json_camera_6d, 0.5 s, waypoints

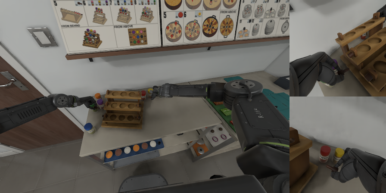R 55 7 725, -36 63 69, 5 -73 69, 5, tips 13 25 104, 13 49 105, 5 37 55, -9 35 50, -18 34 45. L -330 69 638, 32 69 65, -19 72 -67, 4, tips 13 -27 104, 13 -50 105, 5 -37 54, -8 -35 48, -18 -33 44. Base. Camera 620, 0 -69 -73
{"right": {"position": [0.055, 0.007, 0.725], "rotation": [-0.932, -0.281, -0.228, 0.051, -0.726, 0.685], "gripper": 0.005, "thumb": [0.013, 0.025, 0.104], "index": [0.013, 0.049, 0.105], "middle": [0.005, 0.037, 0.055], "ring": [-0.009, 0.035, 0.050], "little": [-0.018, 0.034, 0.045]}, "left": {"position": [-0.330, 0.069, 0.638], "rotation": [0.928, -0.095, -0.360, -0.186, 0.721, -0.668], "gripper": 0.004, "thumb": [0.013, -0.027, 0.104], "index": [0.013, -0.050, 0.105], "middle": [0.005, -0.037, 0.054], "ring": [-0.008, -0.035, 0.048], "little": [-0.018, -0.033, 0.044]}, "base": [0.000, 0.000, 0.000]}

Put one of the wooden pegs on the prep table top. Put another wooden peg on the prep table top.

{"right": {"position": [0.081, 0.041, 0.795], "rotation": [-0.953, -0.240, -0.184, 0.050, -0.726, 0.686], "gripper": 0.000, "thumb": [0.014, 0.037, 0.100], "index": [0.015, 0.038, 0.101], "middle": [0.005, 0.038, 0.054], "ring": [-0.008, 0.035, 0.048], "little": [-0.018, 0.035, 0.043]}, "left": {"position": [-0.337, 0.147, 0.686], "rotation": [0.930, -0.044, -0.365, -0.229, 0.709, -0.668], "gripper": 0.000, "thumb": [0.014, -0.040, 0.100], "index": [0.015, -0.037, 0.101], "middle": [0.005, -0.037, 0.053], "ring": [-0.009, -0.036, 0.047], "little": [-0.018, -0.034, 0.043]}, "base": [0.000, 0.000, 0.000]}
